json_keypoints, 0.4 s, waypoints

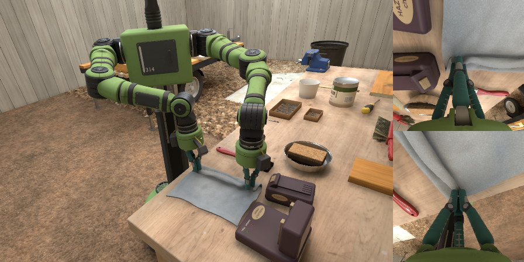R 496 96 26, 7 10 -99, 78 -63 0, 5. L 609 244 27, 0 0 -100, -16 -99 0, 6. Camera 1127 65 529, -87 6 -50, 11 99 -8
{"right": {"points": [487.3, 84.3, 145.1, 486.4, 103.8, 26.0, 506.0, 88.0, 25.9]}, "left": {"points": [609.4, 243.7, 146.6, 606.9, 231.4, 26.6, 611.0, 257.1, 26.7]}}

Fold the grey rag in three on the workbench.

{"right": {"points": [487.3, 84.3, 144.4, 474.4, 113.0, 25.4, 517.5, 78.5, 25.2]}, "left": {"points": [609.2, 243.5, 146.4, 604.3, 216.9, 26.3, 613.6, 271.3, 26.6]}}
